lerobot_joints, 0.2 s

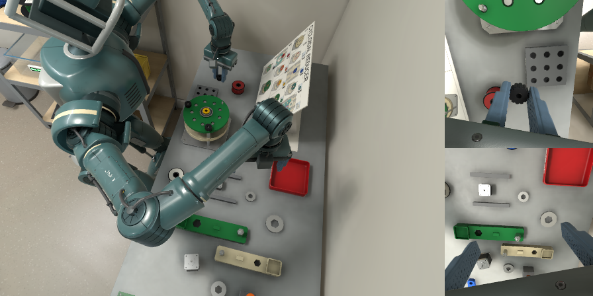R joints 118 56 -97 90 -74 106 -53, 464 -322 263, -1 0 -100, 100 -2 -1, 110. L joints 116 36 -111 112 108 -78 126, 406 123 143, 0 0 -100, -82 57 0, 24. Torso joints 373. Base. Camera 330 -622 883, 7 50 -86, 100 -8 3
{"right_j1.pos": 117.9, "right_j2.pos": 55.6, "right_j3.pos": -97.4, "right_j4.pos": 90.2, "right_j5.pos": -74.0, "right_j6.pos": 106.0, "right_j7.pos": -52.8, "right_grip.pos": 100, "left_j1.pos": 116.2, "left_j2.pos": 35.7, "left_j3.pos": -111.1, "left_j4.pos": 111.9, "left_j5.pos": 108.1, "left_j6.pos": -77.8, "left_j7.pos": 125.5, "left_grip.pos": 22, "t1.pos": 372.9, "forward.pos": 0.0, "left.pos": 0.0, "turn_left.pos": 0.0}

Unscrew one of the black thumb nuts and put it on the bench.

{"right_j1.pos": 117.9, "right_j2.pos": 55.6, "right_j3.pos": -97.4, "right_j4.pos": 90.2, "right_j5.pos": -74.0, "right_j6.pos": 106.0, "right_j7.pos": -52.8, "right_grip.pos": 100, "left_j1.pos": 115.0, "left_j2.pos": 42.2, "left_j3.pos": -111.7, "left_j4.pos": 114.2, "left_j5.pos": 105.3, "left_j6.pos": -78.7, "left_j7.pos": 113.4, "left_grip.pos": 16, "t1.pos": 372.9, "forward.pos": -0.1, "left.pos": -0.1, "turn_left.pos": 0.0}
